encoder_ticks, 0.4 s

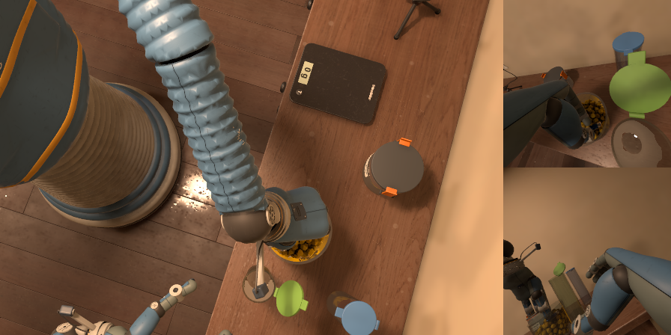R joints 87 57 26 107 -71 77 39, 638 -332 121, 60 78 -20, 77 -48 41, 116, tips 27 3 198, 37 145 199, 7 146 200, -22 147 194. L joints 111 -16 36 64 -62 -53 102, 748 -114 115, -20 -19 -96, -80 -54 27, 0, tips 27 -56 198, 30 -93 200, 11 -70 119, -18 -64 106. Torso joints 319. Camera 700 -148 1159, -6 15 -99, 95 31 -1
3041,2693,2346,3262,1239,2926,2490,116,27,3,198,37,145,199,7,146,200,-22,147,194,3316,1867,2457,2781,1343,1446,3205,0,27,-56,198,30,-93,200,11,-70,119,-18,-64,106,319

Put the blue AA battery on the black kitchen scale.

3042,2694,2346,3262,1238,2926,2491,116,27,3,198,37,146,199,7,146,200,-22,147,194,3304,1873,2469,2779,1323,1441,3212,1,27,-56,198,29,-95,200,11,-70,119,-18,-64,107,319
